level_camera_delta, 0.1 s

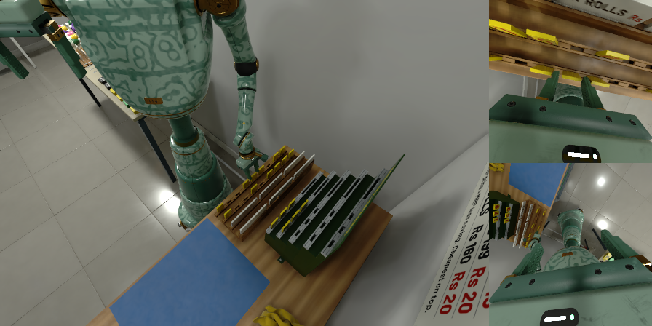R -389 244 399, 0 100 0, -100 0 3, 110. L 12 893 565, 18 97 -17, -69 0 -72, 43. Base. Camera 959, -3 82 57, 100 3 0

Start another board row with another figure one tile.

R500500500 L500507500500500500500 B500500500
